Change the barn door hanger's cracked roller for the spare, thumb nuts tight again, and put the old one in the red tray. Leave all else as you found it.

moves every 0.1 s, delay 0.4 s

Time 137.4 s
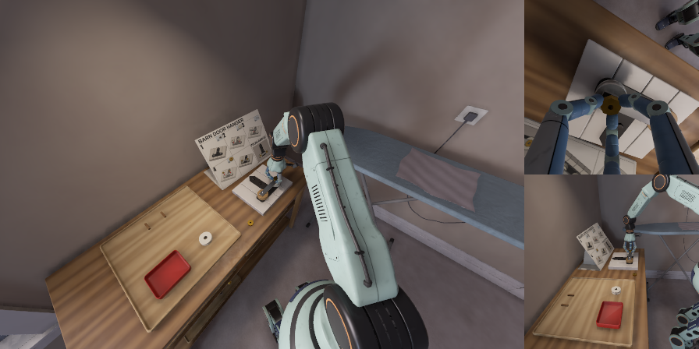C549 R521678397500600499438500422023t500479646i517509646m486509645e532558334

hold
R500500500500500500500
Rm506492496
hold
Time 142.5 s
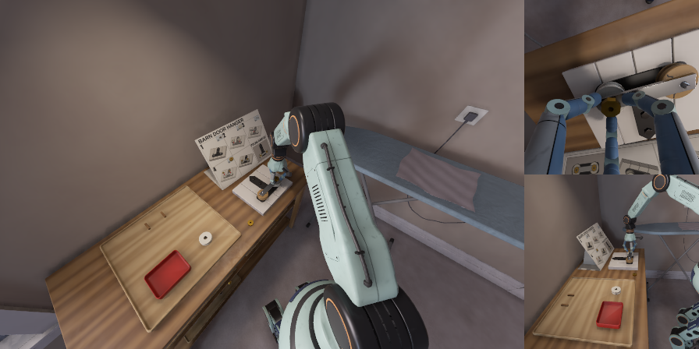C549 R521678397500600499400500501035t500474647i522513646m478513647e532558334

R500500500500531500500
R500500500500530500500
R501500500500531500500
R501500500500531500500
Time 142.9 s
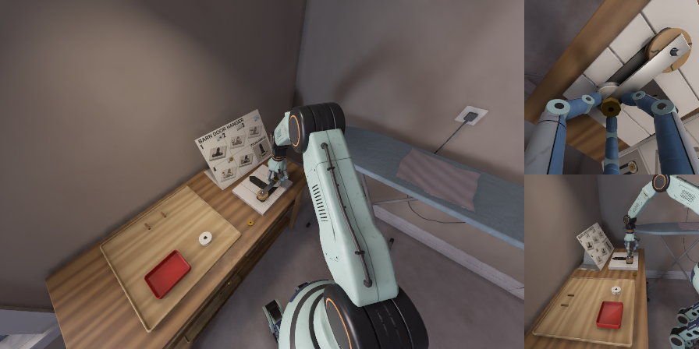C549 R521678397500600499411500546035t500474647i522513646m478513647e533558334

R500500500500531500500
R500500500500530500500
R500500500500531500500
R500500500500531500500
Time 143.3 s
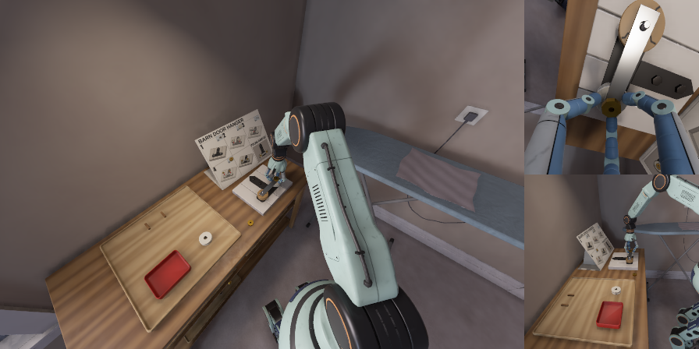C549 R522678397500600499441500581035t500474647i522513646m478513647e533558334

R500500500500530499500
R500500500500530499500
R500500500501531500500
R500500501501524500500
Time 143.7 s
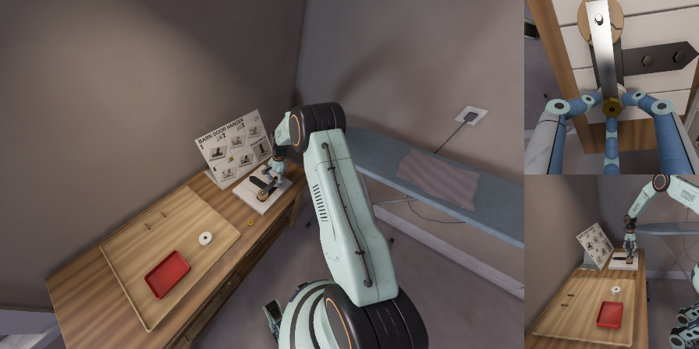C549 R522678397499600499484501599035t500474647i522513646m478513647e533558334

R500500501500512500500
hold
hold
hold
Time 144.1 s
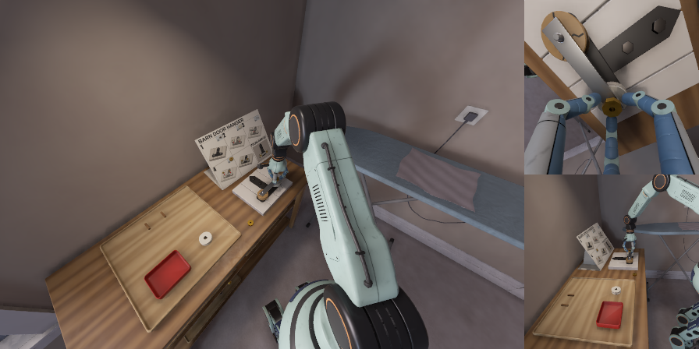C549 R522678397500600500528500596035t500474646i522513646m478513647e533557333

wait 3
Rt500505500i496498500m504497500
hold
Rt500505500m504497500
Rt500505500i496498500m502499500
Rt500501500i496498500m500500499
